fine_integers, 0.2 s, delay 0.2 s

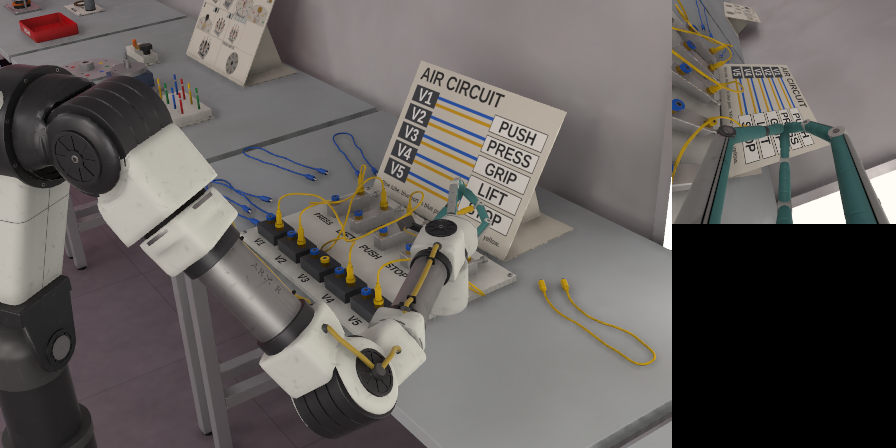R 701 -375 169, 98 21 4, 15 -79 59, 0, tips 0 -7 197, 6 2 197, -4 4 197. Base. Camera -669 -834 902, 78 41 -48, 43 -90 -7
70115,-37494,16895,18230,8196,20265,0,0,-657,19736,602,229,19706,-388,372,19703,0,0,0

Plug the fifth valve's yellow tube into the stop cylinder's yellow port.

71414,-34788,16655,19203,3542,18945,0,0,-624,19942,547,289,19944,-463,272,19927,5,-8,0
